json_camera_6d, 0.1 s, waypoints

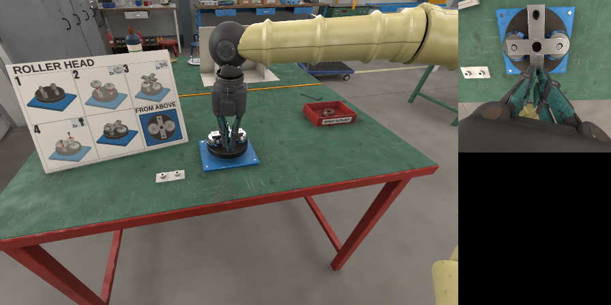R 1 -41 585, 0 77 64, 99 7 -9, 8. Camera 1264, 0 -77 -64
{"arm": {"position": [0.001, -0.041, 0.585], "rotation": [0.111, -0.632, 0.767, 0.994, 0.071, -0.086], "gripper": 0.008}}

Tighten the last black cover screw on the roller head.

{"arm": {"position": [-0.010, -0.045, 0.590], "rotation": [0.825, -0.358, 0.438, 0.565, 0.524, -0.637], "gripper": 0.000}}
